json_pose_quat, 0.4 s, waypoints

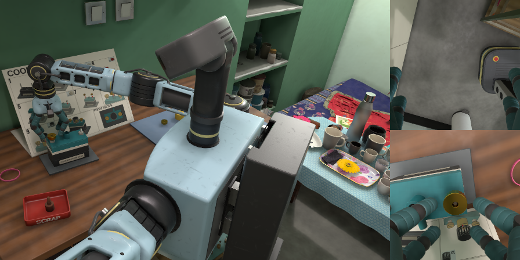R 624 -124 121, 0 -1 -100, 60 80 -1, 38, tips 19 -26 131, 19 27 131, -19 25 131, -19 -25 131. L 337 472 221, 0 0 -100, 0 -100 0, 112, tips 19 66 131, 19 -66 131, -19 -66 131, -19 66 131. Base. Camera -160 576 811, 32 -78 -55, -89 -44 11
{"right": {"position": [0.624, -0.124, 0.121], "rotation": [0.002, 0.316, 0.949, -0.004], "gripper": 0.038, "thumb": [0.019, -0.026, 0.131], "index": [0.019, 0.027, 0.131], "middle": [-0.019, 0.025, 0.131], "ring": [-0.019, -0.025, 0.131]}, "left": {"position": [0.337, 0.472, 0.221], "rotation": [0.001, 1.000, 0.000, -0.001], "gripper": 0.112, "thumb": [0.019, 0.066, 0.131], "index": [0.019, -0.066, 0.131], "middle": [-0.019, -0.066, 0.131], "ring": [-0.019, 0.066, 0.131]}, "base": [0.000, 0.000, 0.000]}

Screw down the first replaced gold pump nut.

{"right": {"position": [0.627, -0.115, 0.120], "rotation": [0.002, 0.100, 0.995, -0.005], "gripper": 0.036, "index": [0.019, 0.026, 0.131]}}
